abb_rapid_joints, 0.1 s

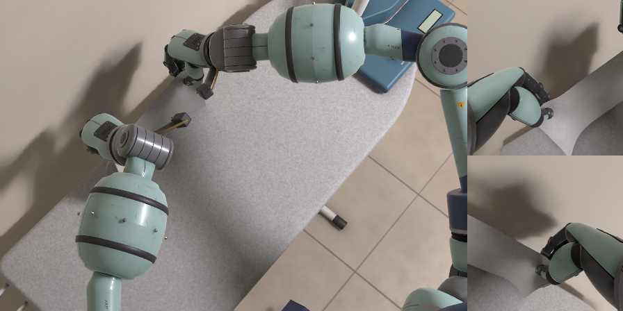R joints -56 145 50 86 91 -48 52, 678 -227 1013, -1 1 -100, 100 0 -1, 0, tips 20 41 122, 23 57 123, 7 48 126, -10 43 56. L joints 97 8 -84 70 61 -82 64, 670 -33 1019, -1 0 -100, -100 -1 1, 0, tips 18 -44 122, 25 -57 126, 5 -51 123, -10 -43 56. Torso joints 338. Camera 202 273 2266, 23 -32 -92, -76 -65 4
T_ROB_R: MoveAbsJ [-55.6,144.8,50.2,85.7,90.7,-48.3,51.6], vmax, fine, tool0;
T_ROB_R: g_MoveTo 0.0;
T_ROB_R: Set_thumb [19.7,40.9,122.4];
T_ROB_R: Set_index [22.9,56.9,122.7];
T_ROB_R: Set_middle [6.6,48.1,126.0];
T_ROB_R: Set_ring [-10.1,42.9,55.5];
T_ROB_L: MoveAbsJ [97.0,7.8,-84.1,70.5,60.8,-81.7,63.6], vmax, fine, tool0;
T_ROB_L: g_MoveTo 0.0;
T_ROB_L: Set_thumb [18.5,-43.8,122.3];
T_ROB_L: Set_index [24.5,-57.4,125.6];
T_ROB_L: Set_middle [5.1,-51.5,123.3];
T_ROB_L: Set_ring [-10.0,-43.0,56.2];
Set_torso [338.5];

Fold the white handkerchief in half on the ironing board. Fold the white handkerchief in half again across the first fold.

T_ROB_R: MoveAbsJ [-55.5,144.5,50.1,86.1,90.1,-47.9,52.0], vmax, fine, tool0;
T_ROB_R: Set_thumb [17.8,56.2,116.1];
T_ROB_R: Set_index [22.5,54.7,122.8];
T_ROB_R: Set_middle [4.6,35.9,118.9];
T_ROB_R: Set_ring [-10.1,43.0,55.5];
T_ROB_L: MoveAbsJ [96.9,8.1,-84.3,71.3,60.3,-81.6,64.2], vmax, fine, tool0;
T_ROB_L: Set_thumb [17.9,-59.7,115.2];
T_ROB_L: Set_index [21.5,-45.3,120.5];
T_ROB_L: Set_middle [5.1,-45.0,119.7];
T_ROB_L: Set_ring [-10.0,-42.8,56.6];
